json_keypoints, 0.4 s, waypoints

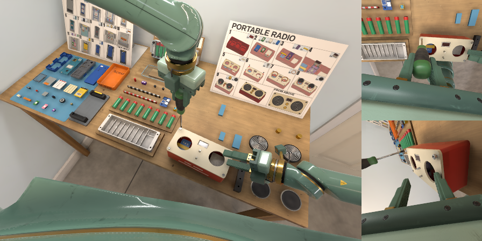R 320 -109 104, 27 87 -42, -13 -40 -91, 49. L 418 66 247, 0 0 -100, -46 -89 0, 29. Base. Camera 109 12 637, 52 9 -85, 17 -99 0
{"right": {"points": [287.7, -212.6, 154.3, 324.2, -94.8, 135.0, 315.1, -122.4, 72.4]}, "left": {"points": [418.2, 65.6, 366.9, 407.4, 44.2, 246.8, 429.6, 87.3, 247.0]}, "base": [0.0, 0.0, 0.000]}

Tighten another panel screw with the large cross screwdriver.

{"right": {"points": [287.9, -213.2, 151.7, 324.7, -95.3, 132.2, 314.9, -123.8, 68.5]}, "left": {"points": [415.7, 67.0, 365.8, 407.0, 49.7, 245.7, 425.2, 84.7, 245.8]}, "base": [0.0, -0.1, 0.000]}
